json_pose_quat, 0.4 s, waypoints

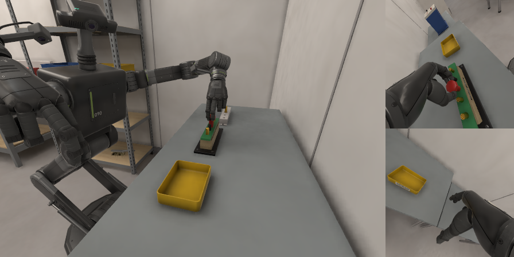R 425 -401 207, 0 0 -100, 100 0 0, 96, tips 15 -12 123, 23 106 124, 6 106 125, -10 40 66, -21 39 60. L 549 104 110, -1 1 -100, -21 98 1, 27, tips 15 -26 124, 25 -68 125, 7 -69 124, -10 -40 61, -21 -40 55. Base. Camera 725 -555 351, -33 85 -40, 93 36 0
{"right": {"position": [0.425, -0.401, 0.207], "rotation": [0.002, -0.707, -0.707, 0.000], "gripper": 0.096, "thumb": [0.015, -0.012, 0.123], "index": [0.023, 0.106, 0.124], "middle": [0.006, 0.106, 0.125], "ring": [-0.010, 0.040, 0.066], "little": [-0.021, 0.039, 0.060]}, "left": {"position": [0.549, 0.104, 0.110], "rotation": [0.002, 0.105, -0.995, -0.003], "gripper": 0.027, "thumb": [0.015, -0.026, 0.124], "index": [0.025, -0.068, 0.125], "middle": [0.007, -0.069, 0.124], "ring": [-0.010, -0.040, 0.061], "little": [-0.021, -0.040, 0.055]}, "base": [0.000, 0.000, 0.000]}

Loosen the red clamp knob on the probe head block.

{"right": {"position": [0.424, -0.401, 0.207], "middle": [0.005, 0.106, 0.125], "ring": [-0.010, 0.040, 0.067], "little": [-0.021, 0.039, 0.059]}, "left": {"position": [0.549, 0.103, 0.110], "rotation": [0.001, 0.469, -0.883, -0.001], "gripper": 0.012, "thumb": [0.020, -0.063, 0.108], "index": [0.021, -0.049, 0.119], "middle": [0.005, -0.050, 0.117], "ring": [-0.010, -0.040, 0.058], "little": [-0.021, -0.040, 0.052]}}
